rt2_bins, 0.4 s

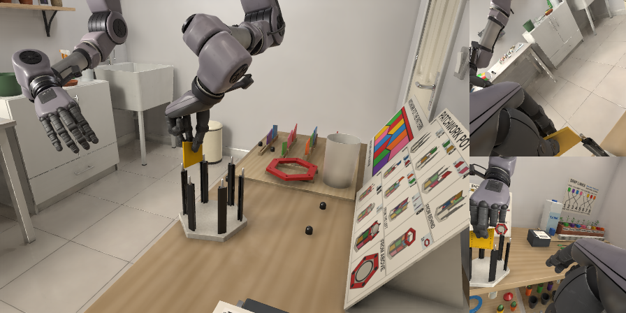R 349 12 182, -16 43 -89, 63 73 24, 96, tips 15 -12 123, 26 105 124, 5 106 125, -16 106 122, -40 102 103. L 268 234 177, 0 -3 -100, 27 96 -3, 0, tips 15 -38 124, 21 -52 125, 5 -53 125, -12 -43 56, -28 -40 51. Base. Camera 827 572 426, -85 -35 -39, -39 92 2

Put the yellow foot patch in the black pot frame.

0 128 128 128 128 128 128 0 128 128 128 128 128 128 128 128 128 128 128 128 128 128 128 129 128 125 128 128 126 255 128 128 128 128 128 128 128 128 128 128 128 128 128 128 128 128 128 128
